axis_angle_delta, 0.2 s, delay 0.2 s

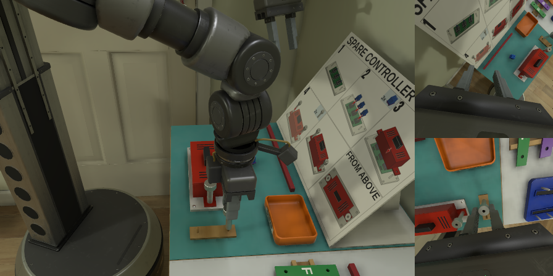R 599 -249 876, -1 0 -100, 44 -90 0, 24. L 621 154 1033, 33 -29 -90, -66 -76 0, 44. Base. Camera 683 -672 1354, -24 76 -60, 95 31 2

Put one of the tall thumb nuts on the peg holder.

right position: 0.0 0.0 -1.0; gripper: 0.0
left position: 0.0 0.0 0.0
base: 0.0 0.0 0.0
